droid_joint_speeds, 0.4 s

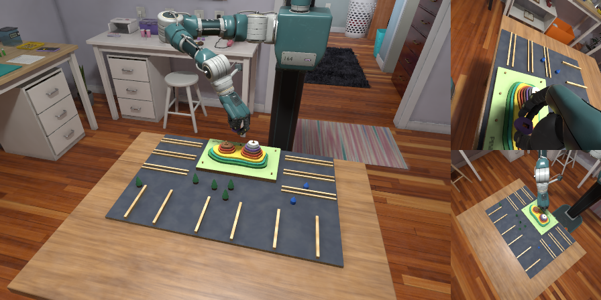R joints 102 67 -111 118 99 -54 -16, 435 -175 121, -12 -14 -98, 43 88 -18, 22, tips 16 29 124, 24 65 125, 6 67 125, -10 42 59, -22 40 53. Torso joints 618. Camera 1282 -30 667, -78 -17 -60, -21 98 0

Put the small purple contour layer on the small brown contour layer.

[0.00, 0.11, 0.00, 0.11, -0.38, 0.13, 0.77, 0.93, 0.000, 0.000, 0.000, 0.000, 0.000, 0.000, 0.000, 0.000, 0.000, 0.000, 0.000, 0.000, 0.000, 0.000, 0.000, -0.001]
